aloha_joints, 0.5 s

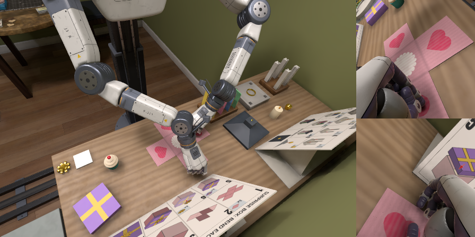R joints 37 3 -56 55 8 -53 47, 615 -5 -3, -6 0 -100, 100 8 -6, 15, tips 17 26 106, 17 68 108, 6 43 74, -10 40 66, -21 39 60. L joints 59 35 -104 82 102 -27 -55, 468 87 12, 0 -1 -100, -11 99 -1, 0, tips 21 -44 81, 19 -40 121, 6 -44 74, -10 -40 66, -22 -39 60. Torso joints 842. Camera 796 -249 687, -48 36 -80, 50 86 8
[1.028, 0.615, -1.815, 1.428, 1.777, -0.468, -0.952, 0.00, 0.021, -0.044, 0.081, 0.019, -0.040, 0.121, 0.006, -0.044, 0.074, -0.010, -0.040, 0.066, -0.022, -0.039, 0.060, 0.650, 0.045, -0.969, 0.956, 0.133, -0.923, 0.829, 0.15, 0.017, 0.026, 0.106, 0.017, 0.068, 0.108, 0.006, 0.043, 0.074, -0.010, 0.040, 0.066, -0.021, 0.039, 0.060, 0.842]

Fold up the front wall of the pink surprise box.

[1.020, 0.613, -1.812, 1.418, 1.782, -0.468, -0.966, 0.00, 0.022, -0.045, 0.081, 0.018, -0.045, 0.123, 0.006, -0.044, 0.075, -0.010, -0.040, 0.066, -0.022, -0.038, 0.060, 0.635, 0.055, -0.970, 0.986, 0.123, -0.937, 0.837, 0.16, 0.017, 0.026, 0.107, 0.017, 0.068, 0.108, 0.006, 0.044, 0.074, -0.010, 0.040, 0.066, -0.021, 0.039, 0.060, 0.842]
